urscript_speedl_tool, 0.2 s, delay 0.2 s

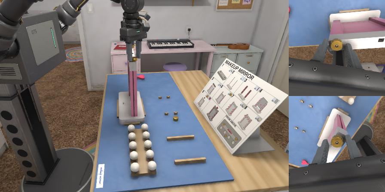R -42 252 807, 0 100 0, -67 0 -74, 40. L -69 250 1015, 0 100 0, -18 0 -98, 40. Base. Camera 1386, 0 48 88, 100 0 0

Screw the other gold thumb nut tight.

speedl(in_tool([0.000, -0.002, 0.004, 0.00, 0.01, -2.18]), a=5) # right
rq_move(162) # right
speedl(in_tool([0.003, 0.001, 0.004, 0.00, 0.00, -2.18]), a=5) # left
rq_move(162) # left
set_base([0.000, 0.000, 0.00])
